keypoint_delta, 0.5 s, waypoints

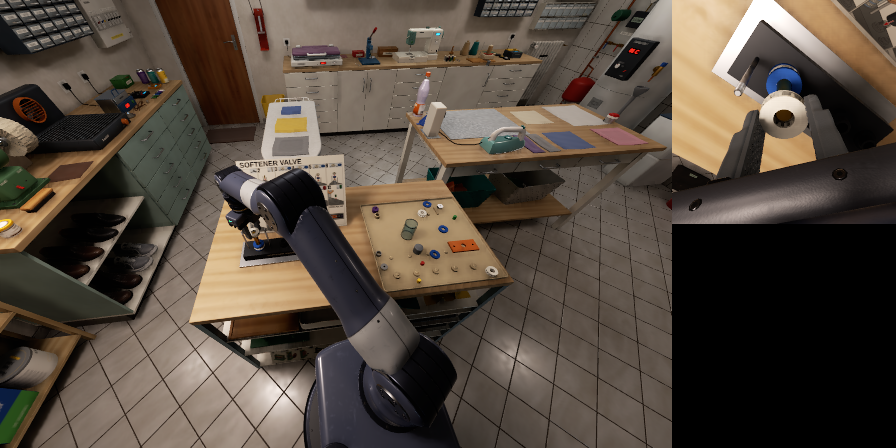R -294 617 506, 0 100 -1, 46 1 89, 37. Base. Head -8 49. Camera 754, 0 75 66, 100 0 0

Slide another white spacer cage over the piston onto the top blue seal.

R500517500504500510495500492 B500500500 E499500
